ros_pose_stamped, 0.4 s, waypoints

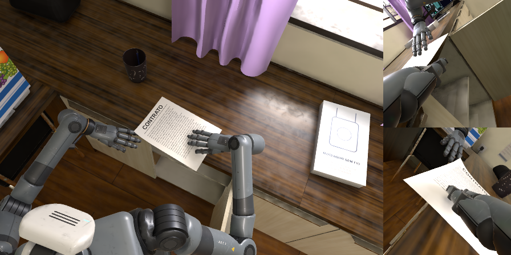R 326 -484 737, 12 6 -99, 65 75 12, 29, tips 58 103 74, 33 142 97, 6 154 100, -22 144 97. L 474 -121 722, -12 -19 -97, 35 91 -22, 25, tips 58 -103 74, 33 -140 100, 6 -149 106, -22 -144 97. Camera -48 -201 1883, 39 -19 -90, -33 -94 5
right_pose: {position: {x: 0.3256, y: -0.4838, z: 0.7366}, orientation: {x: 0.352, y: 0.934, z: 0.049, w: 0.044}}
right_gripper: {position: 0.0287}
right_thumb: {thumb_x: 0.0580, thumb_y: 0.1031, thumb_z: 0.0739}
right_index: {index_x: 0.0333, index_y: 0.1424, index_z: 0.0968}
right_middle: {middle_x: 0.0056, middle_y: 0.1540, middle_z: 0.1001}
right_ring: {ring_x: -0.0219, ring_y: 0.1443, ring_z: 0.0969}
left_pose: {position: {x: 0.4740, y: -0.1207, z: 0.7222}, orientation: {x: -0.183, y: -0.977, z: 0.103, w: 0.043}}
left_gripper: {position: 0.0250}
left_thumb: {thumb_x: 0.0581, thumb_y: -0.1031, thumb_z: 0.0742}
left_index: {index_x: 0.0329, index_y: -0.1399, index_z: 0.1002}
left_middle: {middle_x: 0.0056, middle_y: -0.1495, middle_z: 0.1059}
left_ring: {ring_x: -0.0219, ring_y: -0.1443, ring_z: 0.0971}

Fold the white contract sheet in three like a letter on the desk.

right_pose: {position: {x: 0.3239, y: -0.4856, z: 0.7288}, orientation: {x: 0.352, y: 0.935, z: 0.033, w: 0.034}}
right_gripper: {position: 0.0138}
right_thumb: {thumb_x: 0.0577, thumb_y: 0.1028, thumb_z: 0.0740}
right_index: {index_x: 0.0335, index_y: 0.1418, index_z: 0.0967}
right_middle: {middle_x: 0.0056, middle_y: 0.1391, middle_z: 0.1149}
right_ring: {ring_x: -0.0218, ring_y: 0.1441, ring_z: 0.0966}
left_pose: {position: {x: 0.4995, y: -0.1469, z: 0.7474}, orientation: {x: -0.187, y: -0.976, z: 0.105, w: 0.040}}
left_gripper: {position: 0.0243}
left_thumb: {thumb_x: 0.0582, thumb_y: -0.1030, thumb_z: 0.0735}
left_index: {index_x: 0.0329, index_y: -0.1429, index_z: 0.0962}
left_middle: {middle_x: 0.0056, middle_y: -0.1527, middle_z: 0.1017}
left_ring: {ring_x: -0.0219, ring_y: -0.1444, ring_z: 0.0963}
